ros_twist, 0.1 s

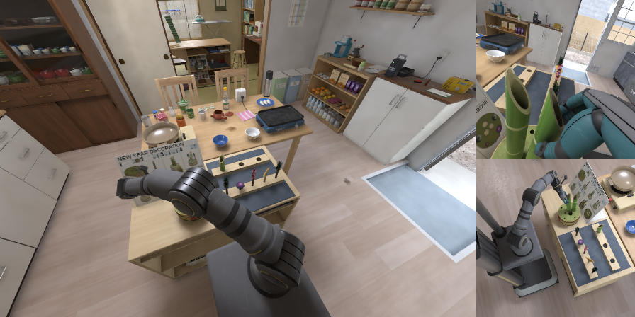R 482 231 242, 47 -13 -87, -26 -97 0, 28, tips 13 16 104, 18 57 105, 4 56 105. Base. Camera 14 131 847, 63 -25 -73, -36 -93 0

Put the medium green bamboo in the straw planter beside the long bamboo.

twist: {linear: {x: -0.001, y: -0.001, z: -0.017}, angular: {x: 0.00, y: 0.00, z: 0.00}}
gripper: {position: 0.013}
thumb: {thumb_x: 0.000, thumb_y: 0.000, thumb_z: 0.000}
index: {index_x: 0.000, index_y: 0.000, index_z: 0.000}
middle: {middle_x: 0.000, middle_y: 0.000, middle_z: 0.000}
cmd_vel: {linear: {x: 0.000, y: 0.000}, angular: {z: 0.00}}
